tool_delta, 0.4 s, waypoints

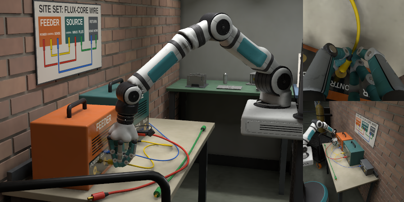R -109 506 1429, -13 99 4, -66 -6 -75, 5, tips 0 -19 146, 11 -4 146, 2 1 148, -4 9 152, -18 -14 143. Base. Camera 1359, 0 20 98, 100 -1 0

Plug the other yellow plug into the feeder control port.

R498501496500500500516t500517490i476509482m481476479r520469475l515514490 B500500500
